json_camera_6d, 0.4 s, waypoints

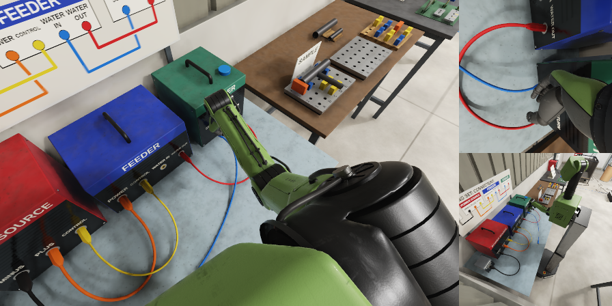R 6 -86 847, 62 16 77, -79 11 61, 31, tips 16 23 124, 23 70 126, 6 69 125, -10 40 66. Base. Head -33 58. Camera 800, 0 -53 -85
{"arm": {"position": [0.006, -0.086, 0.847], "rotation": [-0.016, 0.981, -0.193, -0.785, 0.107, 0.610], "gripper": 0.031, "thumb": [0.016, 0.023, 0.124], "index": [0.023, 0.070, 0.126], "middle": [0.006, 0.069, 0.125], "ring": [-0.010, 0.040, 0.066]}, "base": [0.000, 0.000, 0.000], "head": [-0.577, 1.013]}

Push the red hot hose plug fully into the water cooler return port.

{"arm": {"position": [0.025, -0.098, 0.853], "rotation": [-0.486, 0.868, -0.100, -0.661, -0.289, 0.693], "gripper": 0.032, "thumb": [0.016, 0.024, 0.124], "index": [0.024, 0.070, 0.125], "middle": [0.006, 0.069, 0.125], "ring": [-0.010, 0.040, 0.066]}, "base": [0.000, 0.000, 0.000], "head": [-0.576, 1.013]}
